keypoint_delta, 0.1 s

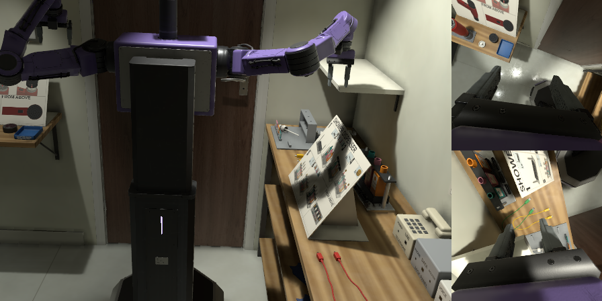R 438 456 1658, 3 100 -8, -98 4 18, 48. L -632 379 1788, -15 90 41, 98 7 21, 94. Base. Camera 828, 2 41 91, 100 -5 0

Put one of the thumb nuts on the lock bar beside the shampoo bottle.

R456517531497501504498499508 L500500500 B500500500
